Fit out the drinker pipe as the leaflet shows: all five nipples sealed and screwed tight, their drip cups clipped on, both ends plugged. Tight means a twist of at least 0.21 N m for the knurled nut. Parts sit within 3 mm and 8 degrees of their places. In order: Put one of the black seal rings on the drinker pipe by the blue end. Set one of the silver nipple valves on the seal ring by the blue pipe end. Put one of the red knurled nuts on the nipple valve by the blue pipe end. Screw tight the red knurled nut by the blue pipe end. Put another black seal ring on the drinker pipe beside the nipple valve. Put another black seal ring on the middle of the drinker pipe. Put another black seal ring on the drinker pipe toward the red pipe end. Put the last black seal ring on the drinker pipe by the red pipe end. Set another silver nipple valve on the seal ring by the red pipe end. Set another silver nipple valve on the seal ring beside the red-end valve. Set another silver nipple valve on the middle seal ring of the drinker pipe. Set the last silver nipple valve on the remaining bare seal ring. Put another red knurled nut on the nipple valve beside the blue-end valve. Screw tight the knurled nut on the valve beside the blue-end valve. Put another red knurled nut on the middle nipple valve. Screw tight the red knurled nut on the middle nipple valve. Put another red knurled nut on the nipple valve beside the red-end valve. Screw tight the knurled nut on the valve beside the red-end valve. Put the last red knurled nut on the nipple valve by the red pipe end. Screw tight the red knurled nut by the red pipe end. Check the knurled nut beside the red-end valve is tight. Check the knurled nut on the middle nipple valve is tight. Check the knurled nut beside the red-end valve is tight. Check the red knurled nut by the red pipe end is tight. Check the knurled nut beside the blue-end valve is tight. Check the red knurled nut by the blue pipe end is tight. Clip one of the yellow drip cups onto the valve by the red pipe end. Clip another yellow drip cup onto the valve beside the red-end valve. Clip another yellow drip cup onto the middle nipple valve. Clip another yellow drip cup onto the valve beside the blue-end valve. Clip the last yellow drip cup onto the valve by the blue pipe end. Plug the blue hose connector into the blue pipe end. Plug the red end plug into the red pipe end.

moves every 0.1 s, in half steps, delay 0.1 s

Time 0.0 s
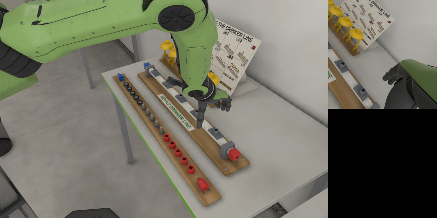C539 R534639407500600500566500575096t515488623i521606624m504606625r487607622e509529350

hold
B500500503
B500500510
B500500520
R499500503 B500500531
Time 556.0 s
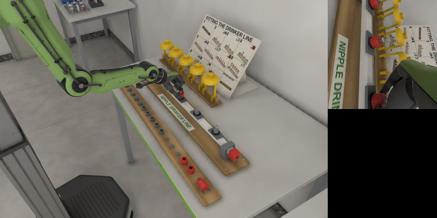C539 R512672483556581484528500596012t515528624i515565625m507544572r490540564e426610423

R499500498502506508500m500500497r500500497
R502498499505514515500m500500497r500500497
R503498501506520521500m500500497r500501497
R503498501509522522500
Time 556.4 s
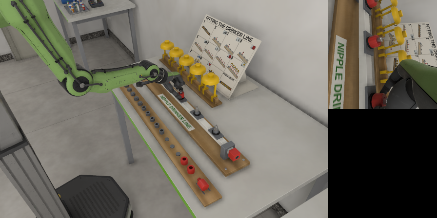C539 R512672483551584483532500595011t515529624i515565625m507544569r490540560e428610424

R502498499509524522500m500500497r500501497
R502498499510524520500
R504498499510526520500m500500497r500501498
R504498499510526520500
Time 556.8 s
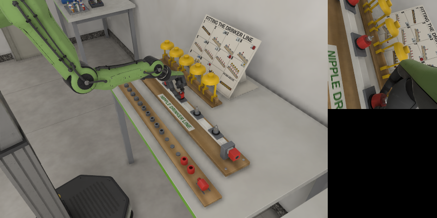C539 R512672483535592482547500588011t515529624i515565625m507544565r490542557e431609425

R504498501512526517500
R504498499513526515500m500501499r500501500
R504498499513528515500
R504498499513528515500
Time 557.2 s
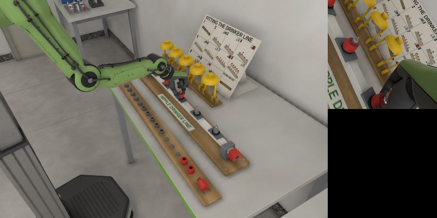C539 R512672483519597484562500578011t515529624i515565625m507544563r490543556e434608426

R502498499513528515500
R501498497514528512500
R501498497514528512500
R501498497514528512500
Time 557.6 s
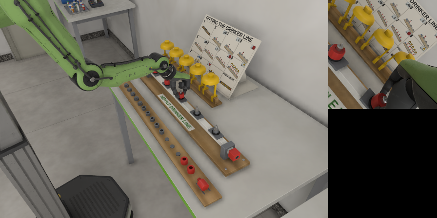C539 R512672483507599491577500564011t515529624i515565625m507545563r490543556e435607426

R501498497516528512500
R501498497518528509500
R501500497518528509500
R501500497518528509500
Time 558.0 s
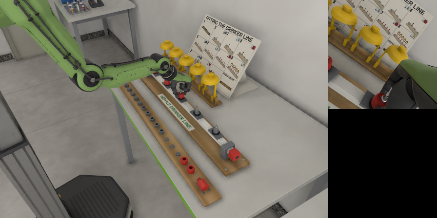C539 R512672483499600502588500548011t514529624i515565625m507545563r490543556e436607425

R501500497519528507500
R501500497519526507500
R501500497521526506500
R501500497521526506500
